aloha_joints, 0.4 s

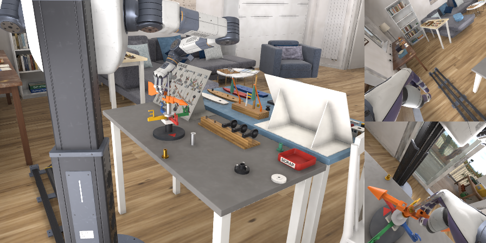R joints 67 63 -89 101 116 -75 -103, 399 -259 214, 2 6 -100, -65 76 3, 10, tips 14 33 124, 23 59 126, 6 57 125, -10 43 56, -22 42 51. L joints 49 102 -26 128 85 -75 57, 419 402 513, 5 -13 -99, -94 -35 0, 0, tips 15 -38 125, 16 -56 126, 6 -44 74, -10 -40 66, -22 -39 59. Torso joints 811. Base. Camera -1010 -289 598, 93 -4 -36, -4 -100 0
[0.847, 1.778, -0.451, 2.237, 1.489, -1.306, 0.991, 0.00, 0.015, -0.038, 0.125, 0.016, -0.056, 0.126, 0.006, -0.044, 0.074, -0.010, -0.040, 0.066, -0.022, -0.039, 0.059, 1.172, 1.104, -1.556, 1.764, 2.028, -1.306, -1.806, 0.10, 0.014, 0.033, 0.124, 0.023, 0.059, 0.126, 0.006, 0.057, 0.125, -0.010, 0.043, 0.056, -0.022, 0.042, 0.051, 0.811, 0.000, 0.000, 0.000]

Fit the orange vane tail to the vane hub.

[0.848, 1.779, -0.453, 2.237, 1.490, -1.305, 0.991, 0.00, 0.014, -0.039, 0.124, 0.016, -0.056, 0.126, 0.006, -0.044, 0.075, -0.010, -0.041, 0.066, -0.021, -0.039, 0.059, 1.165, 1.101, -1.557, 1.759, 2.023, -1.300, -1.811, 0.00, 0.016, 0.049, 0.119, 0.022, 0.050, 0.123, 0.005, 0.050, 0.121, -0.010, 0.044, 0.056, -0.022, 0.042, 0.051, 0.811, 0.000, 0.000, 0.000]
